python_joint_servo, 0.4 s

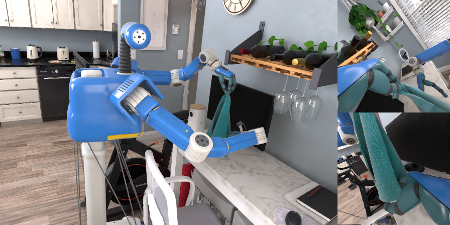R joints 41 52 -31 70 121 -91 -13, 527 -220 1075, -70 46 -55, 62 78 -14, 33, tips 15 23 125, 21 70 126, 4 71 125. L joints 83 21 -37 91 63 -77 21, 563 -161 1329, 15 -21 -97, -56 79 -26, 0, tips 17 -38 125, 21 -51 126, 3 -47 125. Torso joints 729. Base. Camera -120 -1244 1654, 30 89 -35, 95 -30 6
right.servo_j([0.723, 0.907, -0.541, 1.219, 2.105, -1.590, -0.223])
right.gripper.move(0.033)
right.move_thumb(0.015, 0.023, 0.125)
right.move_index(0.021, 0.070, 0.126)
right.move_middle(0.004, 0.071, 0.125)
left.servo_j([1.441, 0.369, -0.644, 1.582, 1.093, -1.341, 0.373])
left.gripper.move(0.000)
left.move_thumb(0.017, -0.038, 0.125)
left.move_index(0.021, -0.051, 0.126)
left.move_middle(0.003, -0.047, 0.125)
torso.move(0.729)
base.move(0.000, 0.000, 0.000)

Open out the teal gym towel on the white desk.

right.servo_j([0.730, 0.901, -0.544, 1.205, 2.102, -1.593, -0.227])
right.gripper.move(0.015)
right.move_thumb(0.015, 0.032, 0.125)
right.move_index(0.021, 0.060, 0.126)
right.move_middle(0.004, 0.061, 0.126)
left.move_thumb(0.019, -0.070, 0.110)
left.move_index(0.019, -0.029, 0.115)
left.move_middle(0.005, -0.039, 0.119)
